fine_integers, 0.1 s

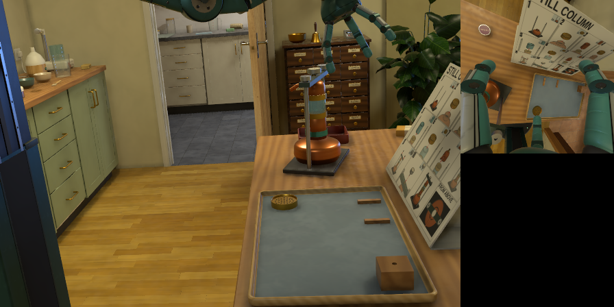R 713 244 312, 41 -23 -88, -21 -96 15, 148, tips 0 -84 153, 73 42 153, -73 42 153. Base. Camera 625 -1021 484, -18 94 -30, 98 16 -9
71327,24419,31210,28541,-2602,6600,14780,0,-8416,15254,7273,4199,15259,-7273,4199,15259,0,0,0

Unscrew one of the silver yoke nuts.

70803,25218,31272,28938,-3261,6240,14780,0,-8412,15255,7268,4196,15261,-7268,4196,15261,0,0,0
